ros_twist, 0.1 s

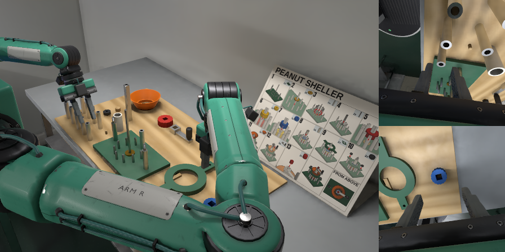R 484 -381 150, 0 0 -100, -17 -98 0, 70. L 461 147 99, -7 -44 -90, 99 -17 1, 32. Camera -71 -777 723, 63 55 -54, 66 -75 1

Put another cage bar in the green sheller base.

right_twist: {linear: {x: 0.000, y: 0.000, z: 0.000}, angular: {x: 0.00, y: 0.00, z: 0.00}}
right_gripper: {position: 0.070}
left_twist: {linear: {x: -0.003, y: 0.002, z: -0.034}, angular: {x: 0.00, y: 0.00, z: 0.00}}
left_gripper: {position: 0.032}
